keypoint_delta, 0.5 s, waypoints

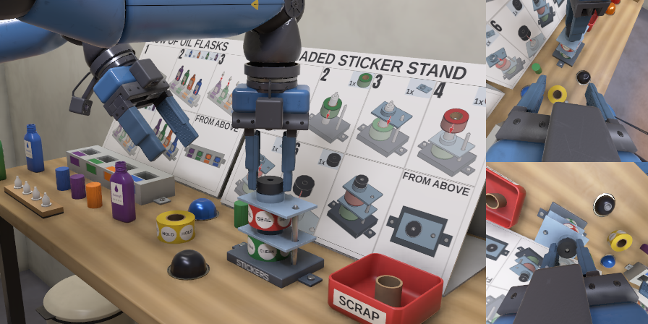R 37 237 694, 0 100 0, -99 0 12, 34. L -102 205 763, 59 74 -31, -46 0 -89, 74. Camera 357, 0 29 96, 100 0 0

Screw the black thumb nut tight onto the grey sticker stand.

R500499500502501465499501535
